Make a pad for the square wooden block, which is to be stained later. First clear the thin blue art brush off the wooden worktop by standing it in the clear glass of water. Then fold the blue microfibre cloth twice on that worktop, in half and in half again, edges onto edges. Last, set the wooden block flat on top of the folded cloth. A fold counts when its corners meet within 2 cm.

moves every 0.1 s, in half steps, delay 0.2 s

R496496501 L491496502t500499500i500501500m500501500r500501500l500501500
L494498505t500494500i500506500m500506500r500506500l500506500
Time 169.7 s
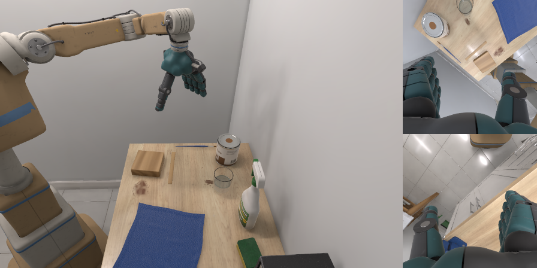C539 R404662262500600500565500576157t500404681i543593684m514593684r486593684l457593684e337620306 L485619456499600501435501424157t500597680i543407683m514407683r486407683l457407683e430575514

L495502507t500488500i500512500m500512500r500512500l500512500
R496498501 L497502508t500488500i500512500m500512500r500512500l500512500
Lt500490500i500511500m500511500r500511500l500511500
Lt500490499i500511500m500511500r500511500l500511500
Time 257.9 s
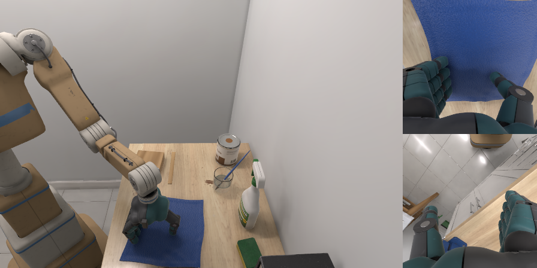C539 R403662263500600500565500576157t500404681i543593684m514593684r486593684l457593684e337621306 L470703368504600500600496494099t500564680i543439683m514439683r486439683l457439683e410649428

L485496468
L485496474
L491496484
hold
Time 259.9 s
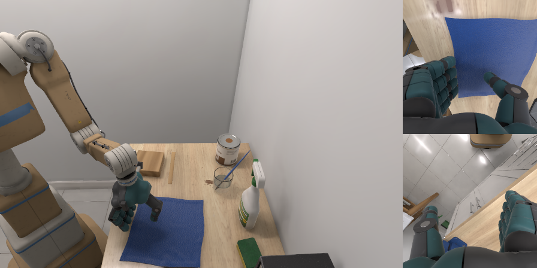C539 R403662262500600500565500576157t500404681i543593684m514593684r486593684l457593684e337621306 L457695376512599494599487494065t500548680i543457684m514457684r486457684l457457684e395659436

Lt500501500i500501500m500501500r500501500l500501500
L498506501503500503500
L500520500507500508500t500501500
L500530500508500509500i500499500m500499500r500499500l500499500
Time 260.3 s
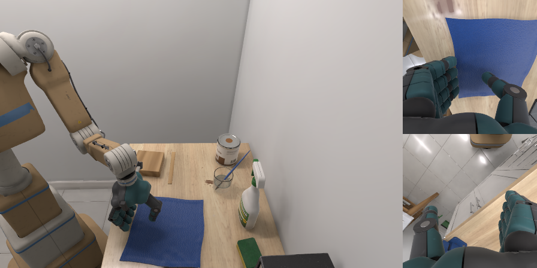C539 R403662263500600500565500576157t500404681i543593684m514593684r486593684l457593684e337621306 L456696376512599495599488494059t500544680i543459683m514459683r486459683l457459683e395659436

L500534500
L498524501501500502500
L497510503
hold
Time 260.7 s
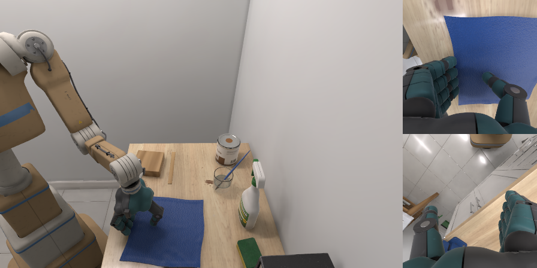C539 R403662262500600500565500576157t500404681i543593684m514593684r486593684l457593684e337621306 L457702376507600499600493494060t500544680i543459683m514459683r486459683l457459683e397658434

hold
hold
L498498501
L498500501
L498504501
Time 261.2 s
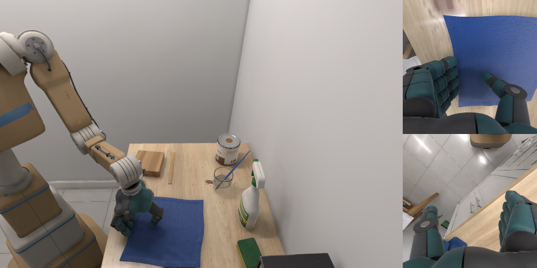C539 R403662263500600500565500576157t500404681i543593684m514593684r486593684l457593684e337621306 L457704376507600499600493494060t500544680i543459683m514459683r486459683l457459683e397658434

L497504503
L500504503t500495500i500505500m500505500r500505500l500505500
L504504502
L510504502
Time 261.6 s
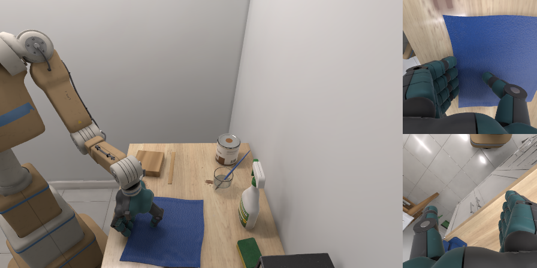C539 R403662263500600500565500576157t500404681i543593684m514593684r486593684l457593684e337621306 L457704376507600500600493494059t500544680i543459683m514459683r486459683l457459683e397658434

L510502502t500495500i500504500m500504500r500504500l500504500
L511502504t500491500i500509500m500509500r500509500l500509500
L511502504t500497500i500501500m500501500r500501500l500501500
L510502502t500489497i500504499m500504499r500504499l500504499
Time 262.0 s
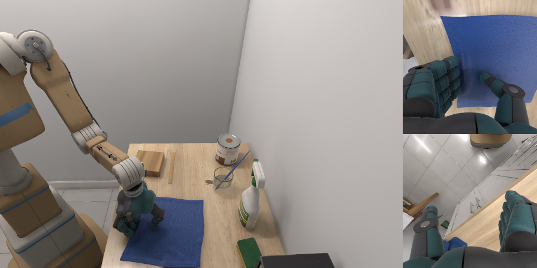C539 R403662262500600500565500576157t500404681i543593684m514593684r486593684l457593684e337621306 L458704375506600500600494494050t500539680i543464683m514464683r486464683l457464683e398657434

L510502502t500481494i500508498m500508498r500508498l500508498
L510502502t500479493i500510498m500510498r500510498l500510498
L510500502t500484495i500508499m500508499r500508499l500508499
L507500502t500489497i500506499m500506499r500506499l500506499
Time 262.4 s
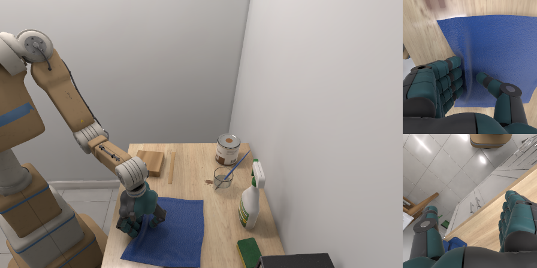C539 R403662262500600500565500576157t500404681i543593684m514593684r486593684l457593684e337621306 L460705375506600500600494494029t500526677i543471682m514471682r486471682l457471682e400656434

Lt500492499i500506500m500506500r500506500l500506500
L498500504i500505500m500505500r500505500l500505500
L498502504t500494500i500505500m500505500r500505500l500505500
Lt500494500i500505500m500505500r500505500l500505500
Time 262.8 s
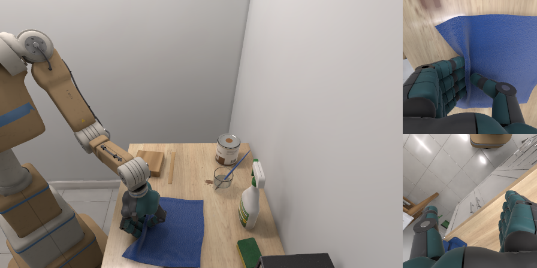C539 R403662263500600500565500576157t500404681i543593684m514593684r486593684l457593684e337621306 L462705375506600500600493494010t500514674i543478681m514478681r486478681l457478681e401656434

L500504503t500495499i500505500m500505500r500505500l500505500
Lt500494498i500505499m500505499r500505499l500505499
Lt500493498i500505499m500505499r500505499l500505499
Li500505499m500505499r500505499l500505499
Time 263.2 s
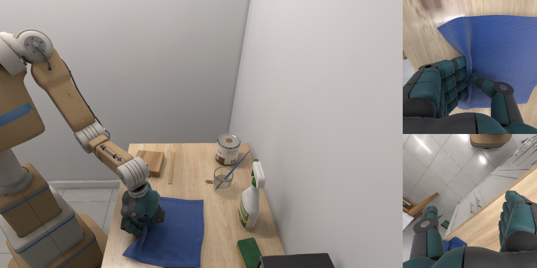C539 R403662263500600500565500576157t500404681i543593684m514593684r486593684l457593684e337621306 L462705375507600500600493494001t500510674i543483681m514483681r486483681l457483681e401656434

hold
Lt500492497i500505499m500505499r500505499l500505499
Li500506499m500506499r500506499l500506499
hold
L501496502t500491497
L503480503i500506498m500506498r500506498
L507464502497500497500t500490496l500506498
L513456502i500506498m500506498r500506498
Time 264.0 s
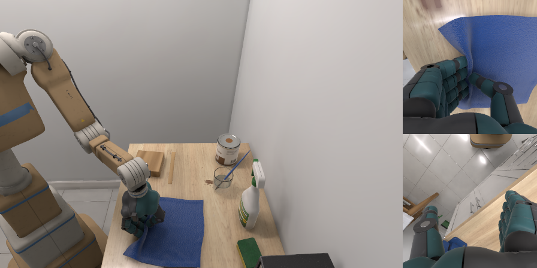C539 R403662262500600500565500576157t500404681i543593684m514593684r486593684l457593684e337621306 L462705375507600500600494494000t500510676i543485682m514485682r486485682l457486682e401656434

L517458501
L524462497499500498500
L530468498500500497500l500506498
L533474498500500497500
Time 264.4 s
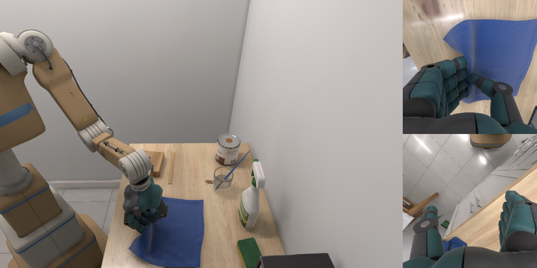C539 R403662263500600500565500576157t500404681i543593684m514593684r486593684l457593684e337621306 L466696375508600499599492494000t500510676i543486682m514486682r486486682l457486682e405654434

L536480498t500489496
L539484495499500498500i500506498
L540490497500500497500
L540494497499500496500i500507498m500507498r500507498l500507498
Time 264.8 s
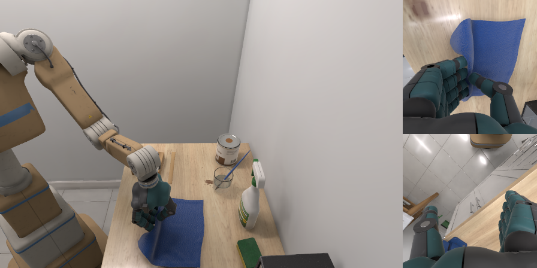C539 R403662263500600500565500576157t500404681i543593684m514593684r486593684l457593684e337621306 L474692374509600499599491494000t500510676i543486682m514486682r486486682l457486682e411650433

L538500498t500489495
L537506497499500496500
L534514497
L530520498i500507497m500507497r500507497
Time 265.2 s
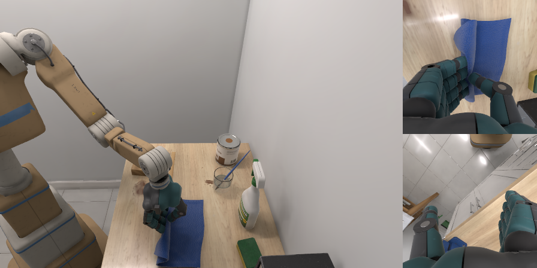C539 R403662263500600500565500576157t500404681i543593684m514593684r486593684l457593684e337621306 L483692373511599499599489494000t500510676i543486683m514486683r486486683l457486683e417645432

L523524499l500507497
L514526498t500488495
L504522499
hold
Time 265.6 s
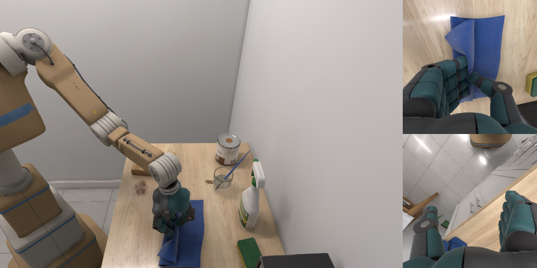C539 R403662263500600500565500576157t500404681i543593684m514593684r486593684l457593684e337621306 L489698373512599499599488494000t500510676i543486683m514486683r486486683l457486683e421641430

hold
hold
L497496503
hold
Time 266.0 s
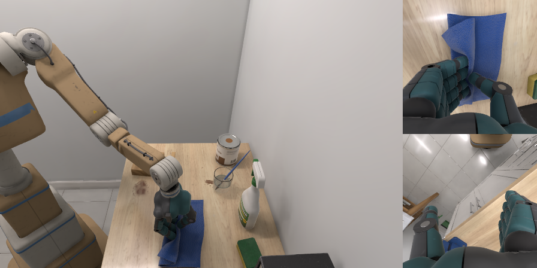C539 R403662263500600500565500576157t500404681i543593684m514593684r486593684l457593684e337621306 L490700373512599499599488494000t500510677i543486683m514486683r486486683l457486683e420641430

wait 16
L490490504500496500500
L483484505500492500500
L478486506500490500500
L481494506500490500500
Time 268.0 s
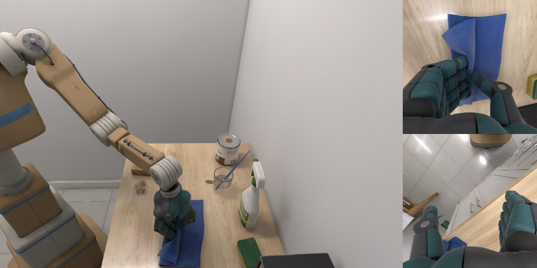C539 R403662263500600500565500576157t500404681i543593684m514593684r486593684l457593684e337621306 L490700373512599499599488494000t500510677i543486683m514486683r486486683l457486683e420641430

L495504504
L507510502500498500500
hold
L501498502
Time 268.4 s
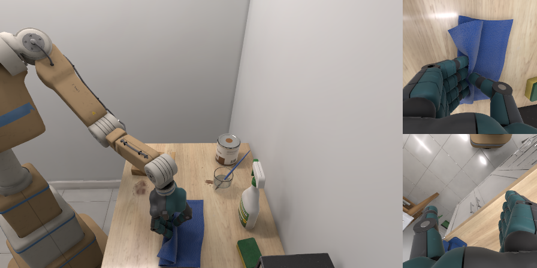C539 R403662263500600500565500576157t500404681i543593684m514593684r486593684l457593684e337621306 L487699373512599499599488501000t500510677i543486683m514486683r486486683l457486683e418643431

hold
hold
hold
hold
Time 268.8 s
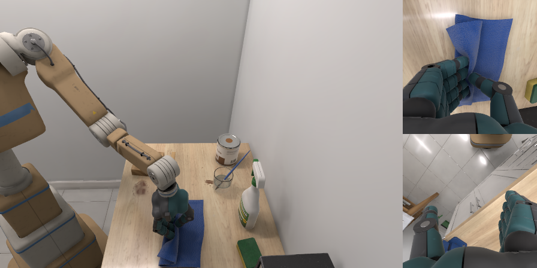C539 R403662263500600500565500576157t500404681i543593684m514593684r486593684l457593684e337621306 L488700373512599499599488502000t500510677i543486683m514486683r486486683l457486683e419643431

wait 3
L491482502
L487470503
L483468505
L477472504
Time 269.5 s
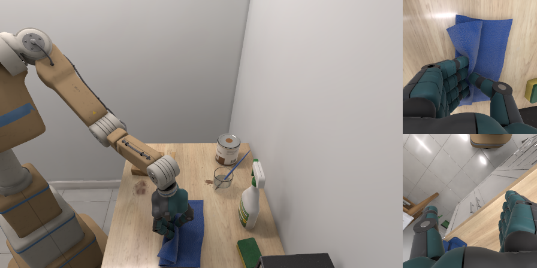C539 R403662263500600500565500576157t500404681i543593684m514593684r486593684l457593684e337621306 L488699374512599499599488502000t500510677i543486683m514486683r486486683l457486683e419643431

L473476503
L473480503
L481488503
L493498501
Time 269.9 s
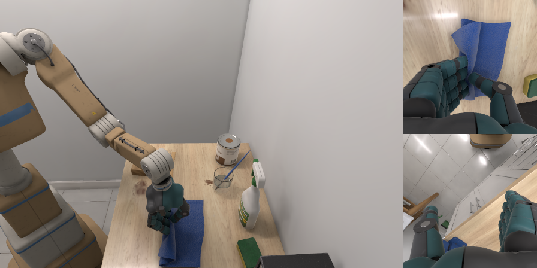C539 R403662263500600500565500576157t500404681i543593684m514593684r486593684l457593684e337621306 L484694374513599499599487502000t500510677i543486683m514486683r486486683l457486683e417645432

L508506501
L520512498
L523516499
L518518500
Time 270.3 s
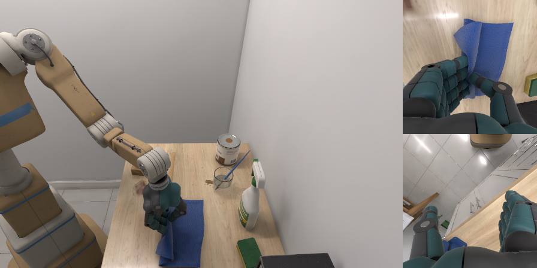C539 R403662263500600500565500576157t500404681i543593684m514593684r486593684l457593684e337621306 L482693374513599499599487502000t500510677i543486683m514486683r486486683l457486683e417645432

L514520501
L507520502
L501510502
L498500501
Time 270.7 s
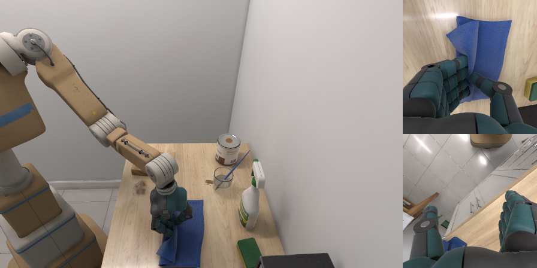C539 R403662263500600500565500576157t500404681i543593684m514593684r486593684l457593684e337621306 L487698374512599500599488502000t500510677i543486683m514486683r486486683l457486683e419643431

hold
hold
L504494502
L511492501t500491496i500506498m500506498r500506498l500505498
L517490501t500503501i500498500m500498500r500498500l500498500
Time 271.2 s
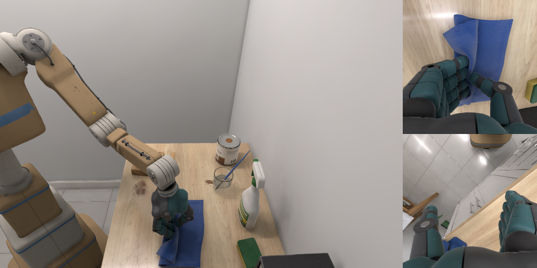C539 R403662263500600500565500576157t500404681i543593684m514593684r486593684l457593684e337621306 L488700374512599499599488502000t500510677i543486683m514486683r486486683l457486683e419643431

L515492502t500519504i500486501m500486501r500486501l500486501
L507494502t500525504i500484501m500484501r500484501l500484501
Lt500524503i500486501m500484501r500484501l500486501
Lt500514501i500492500m500492500r500492500l500492500
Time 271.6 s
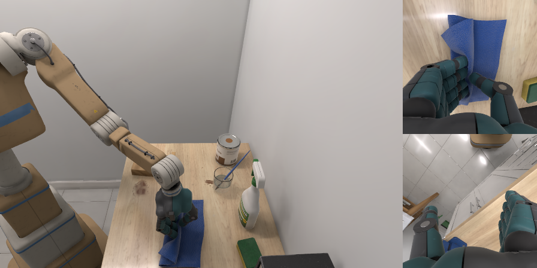C539 R403662263500600500565500576157t500404681i543593684m514593684r486593684l457593684e337621306 L492700374512599500599488502006t500514678i543482683m514482683r486482683l457482683e421640430

hold
hold
Lt500501500
hold
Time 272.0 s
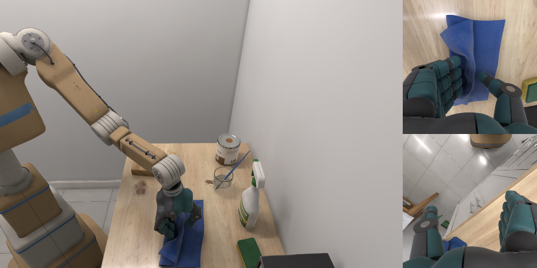C539 R403662263500600500565500576157t500404681i543593684m514593684r486593684l457593684e337621306 L492699374512599499599488502041t500535680i543468684m514468684r486468684l457468684e422640430

L496496501
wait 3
L514496498500502494500t500504500i500496500m500496500r500496500l500496500
L534498497501504492500
L543496497499504490500
L544496499499502487500
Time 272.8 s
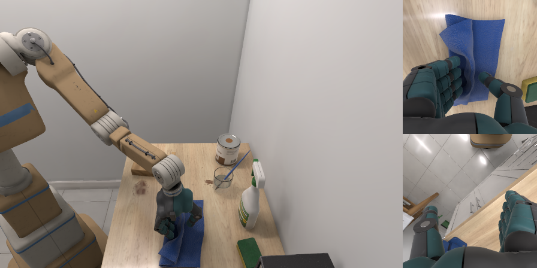C539 R403662263500600500565500576157t500404681i543593684m514593684r486593684l457593684e337621306 L492699374513599499599487501042t500535680i543467684m514467684r486467684l457467684e422640429

L544494499499500487500
L543492500499500487500
L544490499500500484500
L543492497498500486500
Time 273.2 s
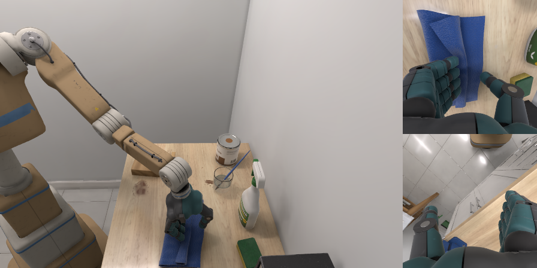C539 R403662263500600500565500576157t500404681i543593684m514593684r486593684l457593684e337621306 L504700373521598499598479499049t500539680i543464684m514464684r486464684l457464684e425635427

L543490497498500489500
L543490500499500490500
L537480500
L525468502
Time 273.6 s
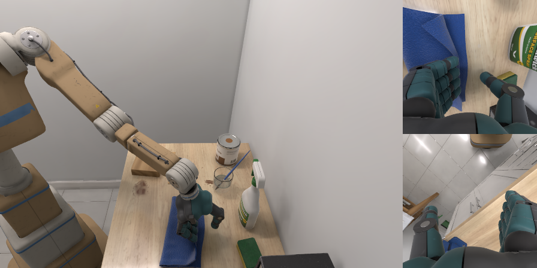C539 R403662263500600500565500576157t500404681i543593684m514593684r486593684l457593684e337622306 L514699372530595499595470499050t500539680i543464684m514464684r486464684l457464684e428630424

L508454503500500497500
L491450505
L483450505
L481458503
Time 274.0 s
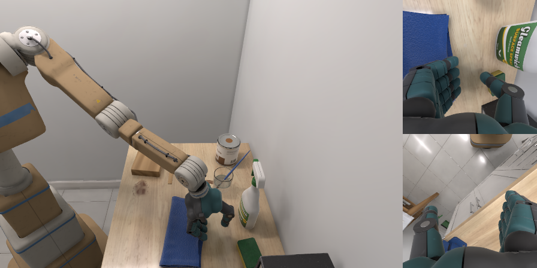C539 R403662263500600500565500576157t500404681i543593684m514593684r486593684l457593684e336622306 L521694372532595499595468499050t500539680i543464684m514464684r486464684l457464684e432623422

L487476503
hold
hold
hold
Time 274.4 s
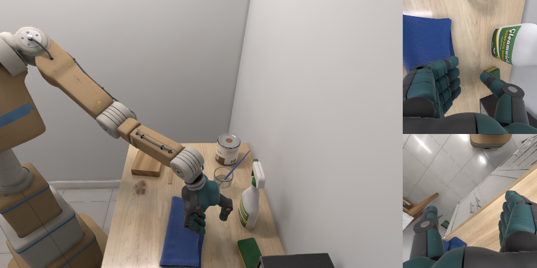C539 R403662263500600500565500576157t500404681i543593684m514593684r486593684l457593684e337621306 L519686372533594499594467499050t500539680i543464684m514464684r486464684l457464684e431626424

L494494502
hold
L494494502
L494494502
L494494502
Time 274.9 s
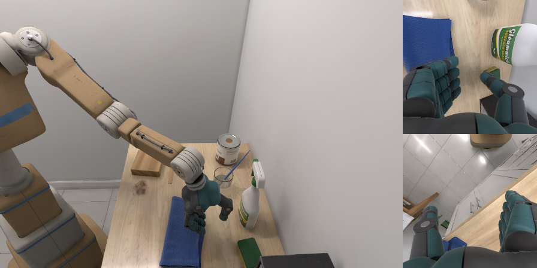C539 R403662263500600500565500576157t500404681i543593684m514593684r486593684l457593684e337622306 L519686372533594499594467499050t500539680i543464684m514464684r486464684l457464684e431626424

L494494502
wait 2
L494498508491474502500t500502500i500499500m500499500r500499500l500499500
L491502514481448506500
L487504519474428507500
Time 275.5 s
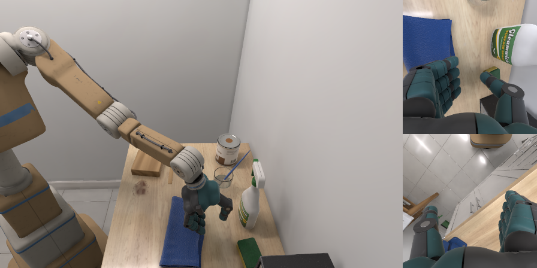C539 R403662263500600500565500576157t500404681i543593684m514593684r486593684l457593684e337621306 L519686372533595499595467501050t500539680i543464684m514464684r486464684l457464684e431626424

L486504520471414509500t500501500
L487506522470406511500
L487504522470402511500
L486506523471398512500
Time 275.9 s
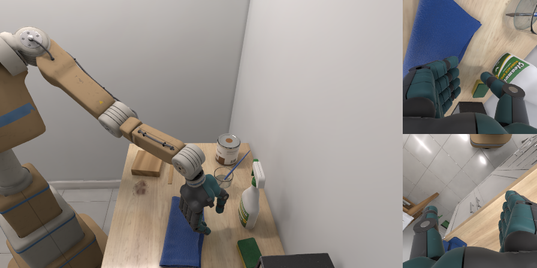C539 R403662263500600500565500576157t500404681i543593684m514593684r486593684l457593684e337622306 L517688375529596498578478559052t500540680i543463684m514463684r486463684l457463684e431628427

L484504522472396514500
L484504522474398512500
L484504522477400513500
L484504522478400514500
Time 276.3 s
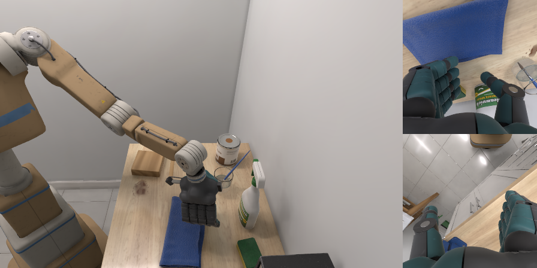C539 R403662263500600500565500576157t500404681i543593684m514593684r486593684l457593684e337621306 L515690380523597497515500599052t500540680i543463684m514463684r486463684l457463684e432629431

L486500520478398514500
L484502522479398513500
L482502522481396514500
L482502522482396516500
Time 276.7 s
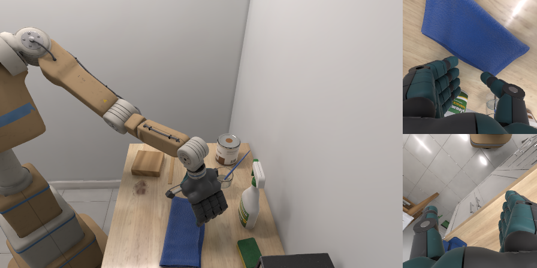C539 R403662263500600500565500576157t500404681i543593684m514593684r486593684l457593684e337621306 L512691384517598496442514580052t500540680i543463684m514463684r486463684l457463684e432630435

L486500520483398515500
L483500520486400515500
L482500519486400515500
L483500520489398515500
